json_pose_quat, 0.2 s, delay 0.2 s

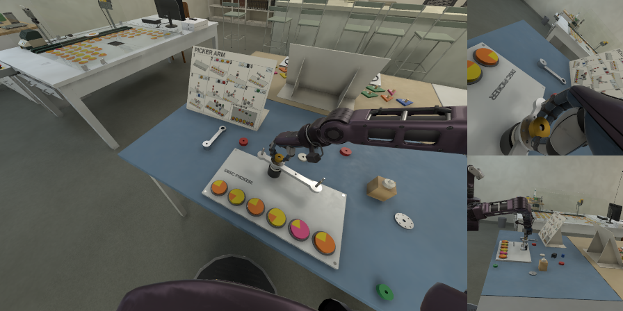R 471 -76 108, 0 -1 -100, 50 87 0, 21, tips 11 23 104, 20 57 105, 5 56 105, -8 34 49, -18 34 44. Base. Camera 126 12 511, 62 12 -78, 19 -98 0
{"arm": {"position": [0.471, -0.076, 0.108], "rotation": [0.001, 0.256, 0.967, -0.003], "gripper": 0.021, "thumb": [0.011, 0.023, 0.104], "index": [0.020, 0.057, 0.105], "middle": [0.005, 0.056, 0.105], "ring": [-0.008, 0.034, 0.049], "little": [-0.018, 0.034, 0.044]}, "base": [0.000, 0.000, 0.000]}

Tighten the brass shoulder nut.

{"arm": {"position": [0.470, -0.076, 0.107], "rotation": [-0.001, 0.508, 0.861, -0.003], "gripper": 0.006, "thumb": [0.015, 0.041, 0.099], "index": [0.019, 0.048, 0.102], "middle": [0.005, 0.049, 0.102], "ring": [-0.008, 0.034, 0.048], "little": [-0.018, 0.035, 0.043]}}
